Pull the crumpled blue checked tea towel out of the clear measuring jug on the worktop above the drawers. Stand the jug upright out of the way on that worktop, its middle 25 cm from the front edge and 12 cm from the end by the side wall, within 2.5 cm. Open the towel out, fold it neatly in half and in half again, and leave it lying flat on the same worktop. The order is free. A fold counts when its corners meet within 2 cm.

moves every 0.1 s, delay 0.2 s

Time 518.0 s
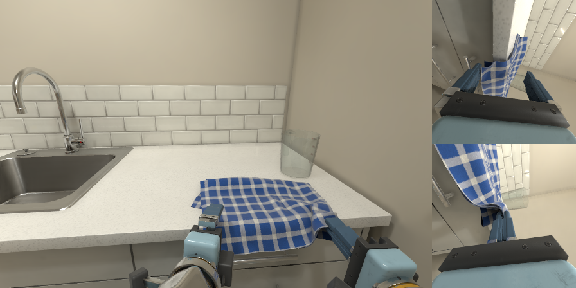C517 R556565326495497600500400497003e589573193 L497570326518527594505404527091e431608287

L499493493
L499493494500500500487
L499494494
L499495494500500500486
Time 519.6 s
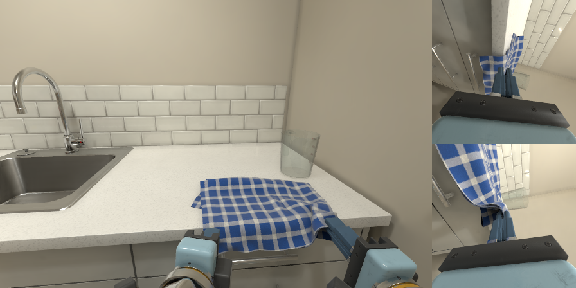C517 R556565326495497600500400497003e589573194 L496567320518527594505404527000e431607283

hold
hold
hold
hold
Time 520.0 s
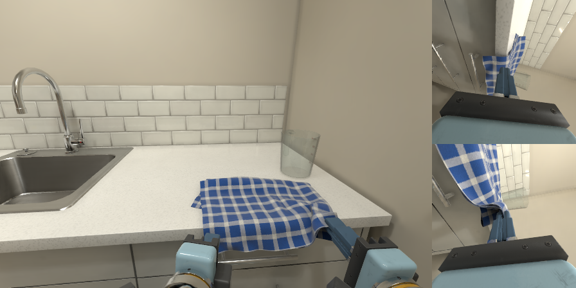C517 R556565326495497600500400497003e589573194 L495569320518527594505404527000e431608283

hold
hold
hold
hold
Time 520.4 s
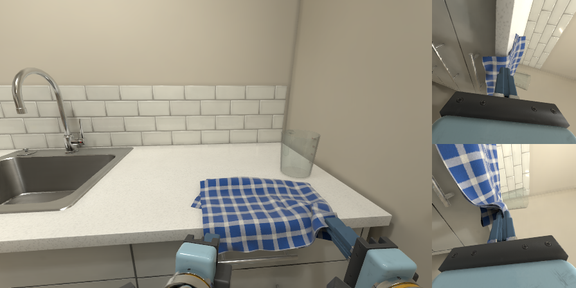C517 R556565326495497600500400497003e589573194 L495569320518528594505404527000e431608283

hold
hold
hold
hold
